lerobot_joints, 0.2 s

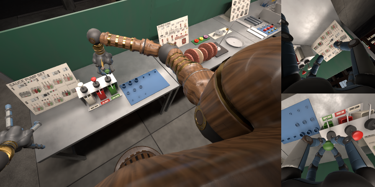R joints 29 66 -80 83 64 -96 21, 754 -103 1081, 0 0 -100, 87 49 0, 32, tips 0 -24 178, 25 0 179, 0 27 178, -26 0 178. L joints 100 77 -125 133 9 -46 -23, 570 440 1081, 75 2 -66, -3 100 0, 57, tips 0 39 179, 146 0 158, 0 -38 179, -145 0 158. Torso joints 543. Base. Camera 96 -29 1772, 45 -25 -86, -48 -88 0
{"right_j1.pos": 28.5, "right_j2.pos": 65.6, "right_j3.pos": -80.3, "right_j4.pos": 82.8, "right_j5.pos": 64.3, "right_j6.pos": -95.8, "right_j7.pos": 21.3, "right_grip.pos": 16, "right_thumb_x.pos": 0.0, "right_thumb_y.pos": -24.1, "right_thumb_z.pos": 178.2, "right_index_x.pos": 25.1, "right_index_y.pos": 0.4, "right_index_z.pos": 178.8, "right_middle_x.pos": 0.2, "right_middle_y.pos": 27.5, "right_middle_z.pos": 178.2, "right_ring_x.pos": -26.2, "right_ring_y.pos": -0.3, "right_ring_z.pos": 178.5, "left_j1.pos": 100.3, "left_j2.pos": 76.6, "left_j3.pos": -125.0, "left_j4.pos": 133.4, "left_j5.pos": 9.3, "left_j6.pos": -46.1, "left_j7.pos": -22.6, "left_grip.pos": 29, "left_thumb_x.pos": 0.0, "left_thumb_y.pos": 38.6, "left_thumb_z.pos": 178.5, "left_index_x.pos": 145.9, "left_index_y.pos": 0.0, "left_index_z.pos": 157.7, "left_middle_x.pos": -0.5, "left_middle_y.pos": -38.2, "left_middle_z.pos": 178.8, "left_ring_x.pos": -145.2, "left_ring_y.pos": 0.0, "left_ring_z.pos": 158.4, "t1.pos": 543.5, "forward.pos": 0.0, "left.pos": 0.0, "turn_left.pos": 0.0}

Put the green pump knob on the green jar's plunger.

{"right_j1.pos": 26.6, "right_j2.pos": 65.7, "right_j3.pos": -79.8, "right_j4.pos": 80.7, "right_j5.pos": 64.0, "right_j6.pos": -95.0, "right_j7.pos": 20.7, "right_grip.pos": 9, "right_thumb_x.pos": 0.0, "right_thumb_y.pos": -14.8, "right_thumb_z.pos": 173.6, "right_index_x.pos": 8.8, "right_index_y.pos": 0.4, "right_index_z.pos": 170.5, "right_middle_x.pos": 0.2, "right_middle_y.pos": 12.2, "right_middle_z.pos": 170.9, "right_ring_x.pos": -10.6, "right_ring_y.pos": -0.3, "right_ring_z.pos": 170.5, "left_j1.pos": 100.3, "left_j2.pos": 76.6, "left_j3.pos": -125.0, "left_j4.pos": 133.4, "left_j5.pos": 9.4, "left_j6.pos": -46.1, "left_j7.pos": -22.6, "left_grip.pos": 30, "left_thumb_x.pos": 0.0, "left_thumb_y.pos": 38.8, "left_thumb_z.pos": 178.6, "left_index_x.pos": 145.9, "left_index_y.pos": 0.0, "left_index_z.pos": 157.9, "left_middle_x.pos": -0.4, "left_middle_y.pos": -38.6, "left_middle_z.pos": 178.9, "left_ring_x.pos": -146.5, "left_ring_y.pos": 0.0, "left_ring_z.pos": 157.9, "t1.pos": 543.5, "forward.pos": 0.0, "left.pos": 0.0, "turn_left.pos": 0.0}
